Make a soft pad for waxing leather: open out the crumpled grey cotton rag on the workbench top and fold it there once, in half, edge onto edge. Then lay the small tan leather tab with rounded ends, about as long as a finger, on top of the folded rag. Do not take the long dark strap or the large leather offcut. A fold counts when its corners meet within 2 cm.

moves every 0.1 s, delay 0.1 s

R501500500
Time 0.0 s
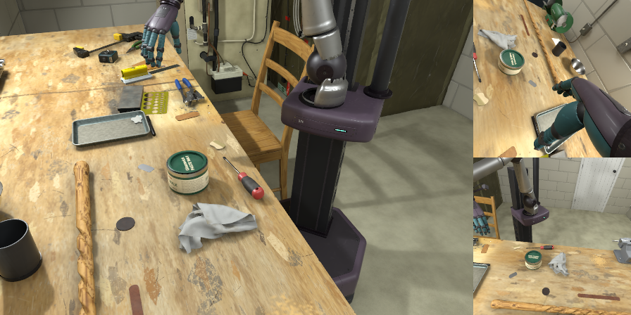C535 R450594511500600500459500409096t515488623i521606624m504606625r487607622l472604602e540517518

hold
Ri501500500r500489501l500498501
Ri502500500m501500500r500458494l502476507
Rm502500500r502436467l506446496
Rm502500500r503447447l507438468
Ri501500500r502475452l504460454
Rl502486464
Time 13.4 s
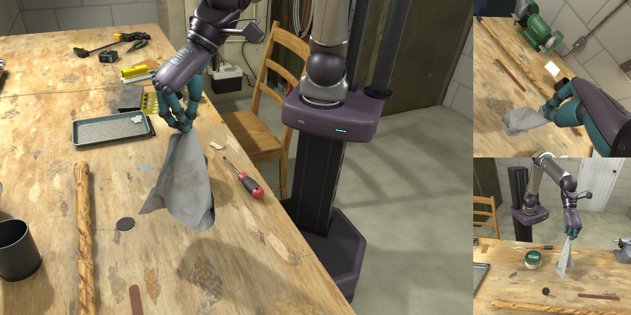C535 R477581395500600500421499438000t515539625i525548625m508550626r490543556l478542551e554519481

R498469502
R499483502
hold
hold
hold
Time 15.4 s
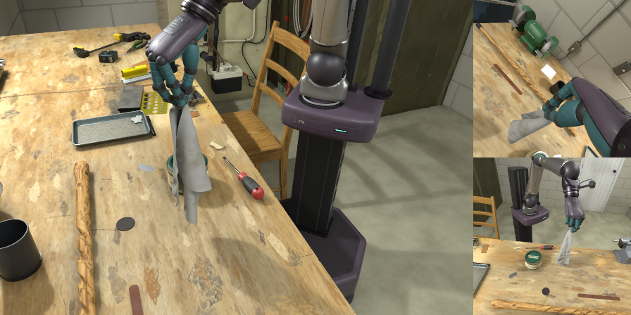C535 R476571395500600500421500438000t515539625i525548625m508550626r490543556l478542551e554518482

hold
hold
hold
hold
hold
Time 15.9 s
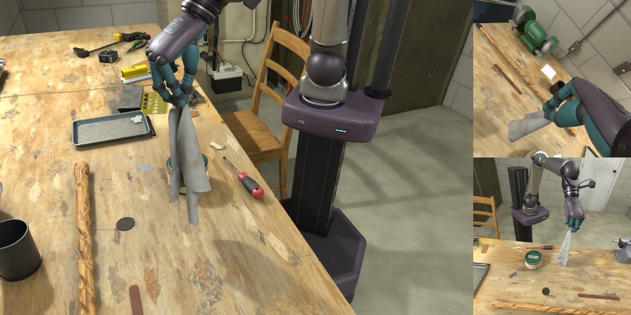C535 R476571395500600500421500438000t515539625i525547625m508550626r490543556l478542551e554518482

hold
hold
hold
hold
hold
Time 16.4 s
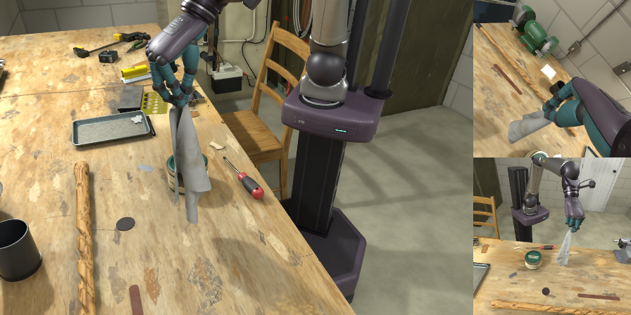C535 R476571395500600500421500438000t515539625i525547625m508550626r490543556l478542551e554518482

hold
hold
hold
hold
hold
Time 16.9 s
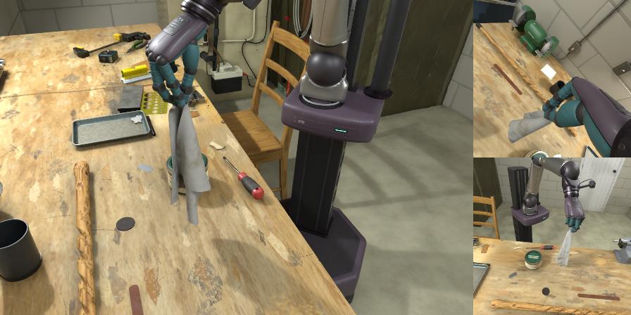C535 R476571395500600500421500438000t515539625i525547625m508550626r490543556l478542551e554518482

hold
hold
hold
hold
hold
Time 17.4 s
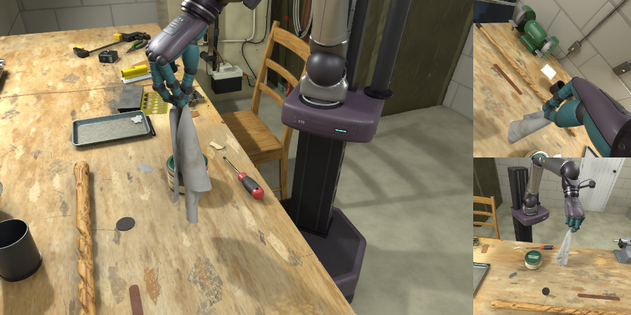C535 R476571395500600500421500438000t515539625i525547625m508550626r490543556l478542551e554518482

hold
hold
hold
hold
hold
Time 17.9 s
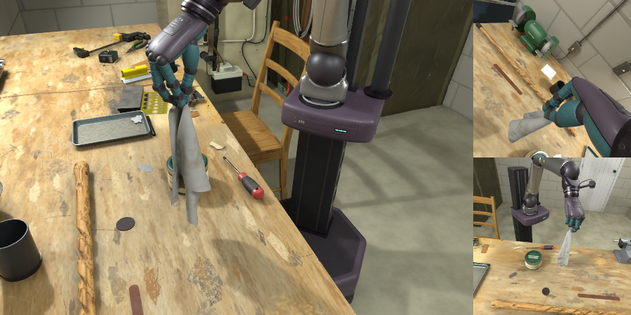C535 R476571395500600500421500438000t515539625i525547625m508550626r490543556l478542551e554518482

hold
hold
hold
hold
hold
hold
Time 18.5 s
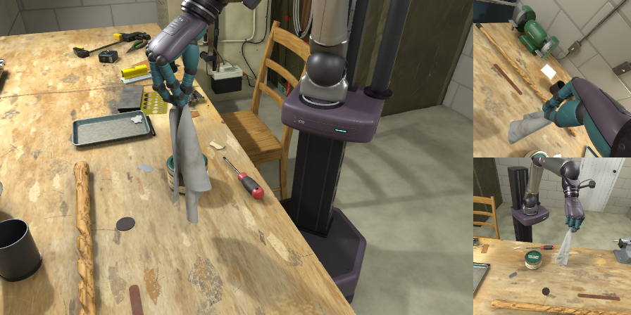C535 R476571395500600500421500438000t515539625i525547625m508550626r490543556l478542551e554518482

hold
hold
hold
hold
hold
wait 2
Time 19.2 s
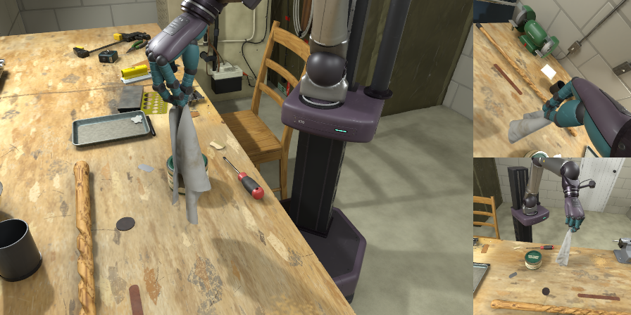C535 R476571395500600500421500438000t515539625i525547625m508550626r490543556l478542551e554518482

hold
hold
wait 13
R506499486497506501500
R512499469494512502500
R519499453491518503500
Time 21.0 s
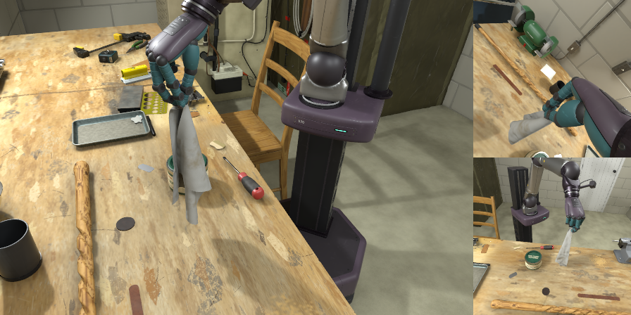C535 R476571393500600498420499440000t515539625i525547625m508550626r490543556l478542551e554518482

R522499444489522503500
R523499441488523503500
R522499439487523504500
R521500436486521504500t502522492
R519502435484518504500
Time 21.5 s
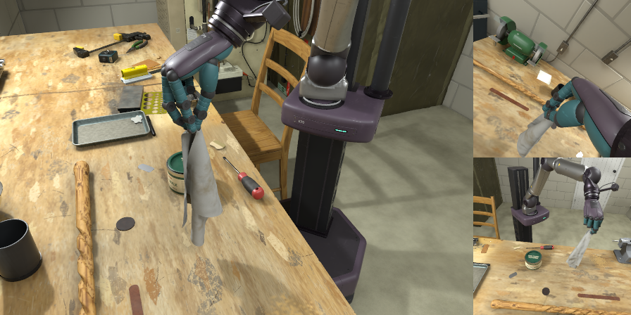C535 R484571371494599485407489466000t515539625i525547625m508550626r490543556l478542551e559524469

R517505434482515504500
R516509438482513504500
R518519453484510504500
R521531474488507503500
R525542501492504502500
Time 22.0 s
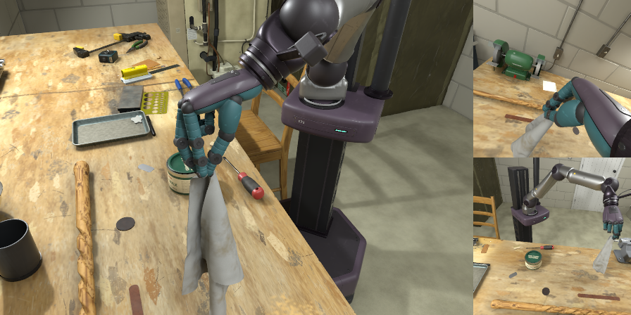C535 R491574348485593467403480487000t515539625i525547625m508550626r490543556l478542551e564535452

R527549524496502501500
R527553540499501500500
R527555547
R526555550501500499500
R526554551502500499500
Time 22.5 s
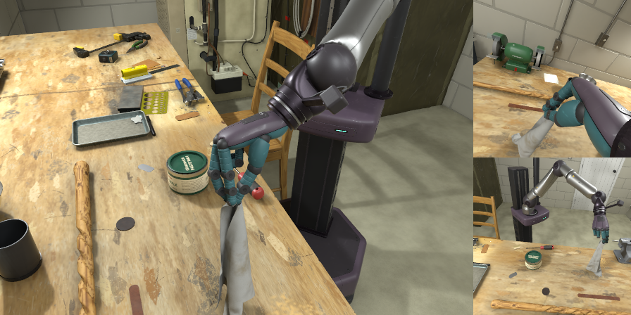C535 R501593357483591463403478491000t515539625i525547625m508550626r490543556l478542551e576533456

R525554552
R525553552502500499500
R525553552502500499500
R526552552
R526552552502501499500
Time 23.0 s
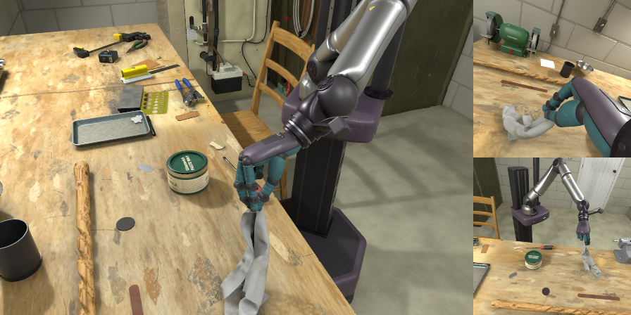C535 R511614376484592465403479490000t515539625i525547625m508550626r490543556l478542551e589531463

R526551552502501499500
R525551552
R525551553502500499500
R525550554
R526550554502500499500
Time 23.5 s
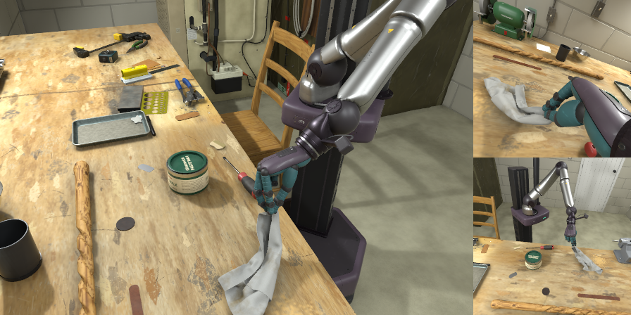C535 R520634395484593467402480490000t515539625i525547625m508550626r490543556l478542551e606538464

R525547555
R525544555
R522534550501500499500
R518523543
R511513529
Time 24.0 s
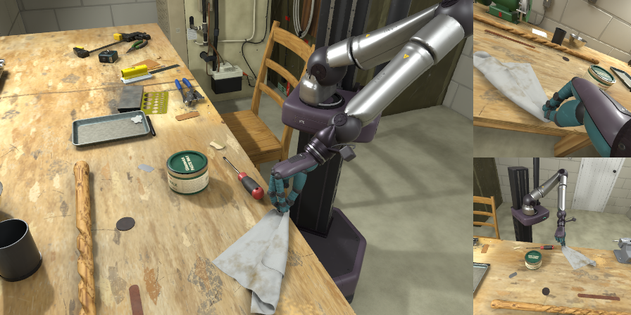C535 R530651415485594468402481490000t515539625i525547625m508550626r490543556l478542551e624553466

R506506517
hold
hold
hold
hold
Rt502519493i497494498m497491495
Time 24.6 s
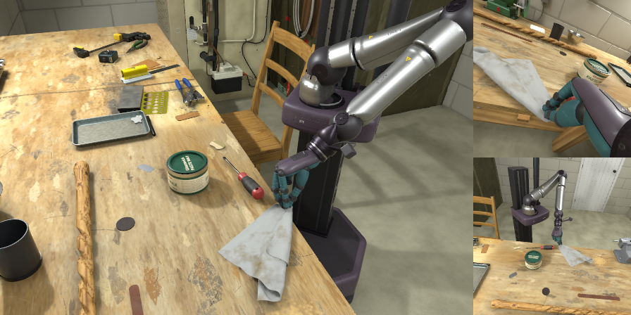C535 R532653421486594469402482489000t515539625i525547625m508550626r490543556l478542551e629556469

Rt501507496i499503500m498501497r500498504l501498503
Rt500494499i499513501m499511499r500497508l501498506
Rt500489499i500518501m499515499r500498506l501498507
Rt501487500i499517500m499515500l500499505
Rt500492500i500510499m499508500r500500502l500499503
Rm500502500r500500502
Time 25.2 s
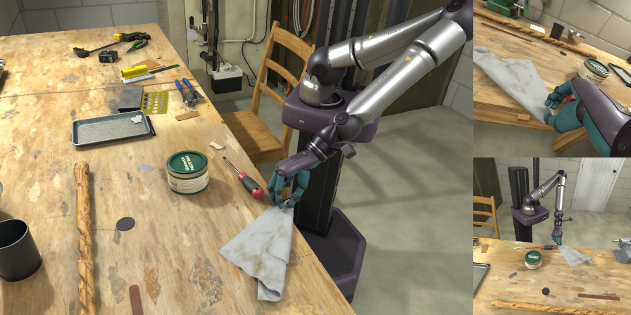C535 R532653421486594469402482489018t515531624i524563626m506564625r490540563l479540558e629556469

Rr500500502
Rr500500502
Ri500499500
R500495501t500501500i500501500
R501487502t500505499i499499500m500498500r500500499
R501479502501501500500t501509498i499497499m500496499r500500497l501500498
R501474500t501510498i499496499
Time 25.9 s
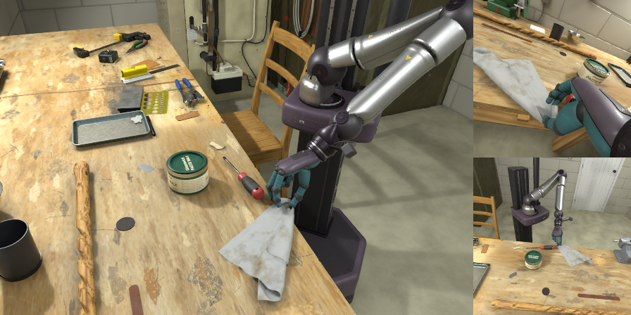C535 R532652421486594469402482489023t515529624i524566625m506566625r490540566l478539559e629554470

R498472491503504498500t500496501i500500501m500501501r500500501l500500501e469456514
R492472477506507496500m500503501e447448504
R486473461509512494500t499492502i501502501l500500502e428448491
R480476449511515492500e422460477
R477481441512517491500
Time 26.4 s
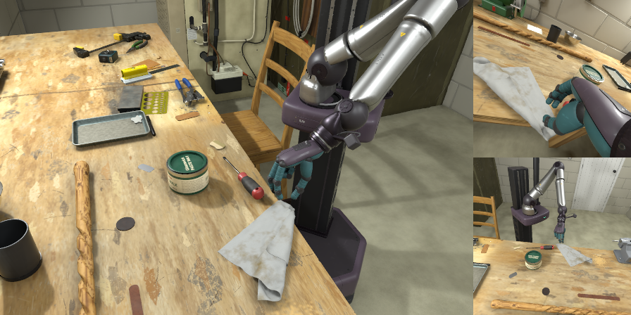C535 R531643416487596475401485495022t515529624i523565626m506565625r490540566l478539560e615538473

R475488436513518490500
R475497436513518490500
R476505437513518489500
R480515448511515490500
R486525464
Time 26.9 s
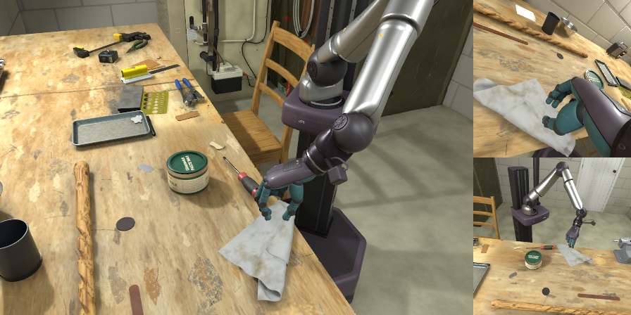C535 R523639393494600494401495516023t515528625i524565625m506566625r490540566l479539560e592538455

R492531481
R497529492
R499524498
R499519500
R499514501
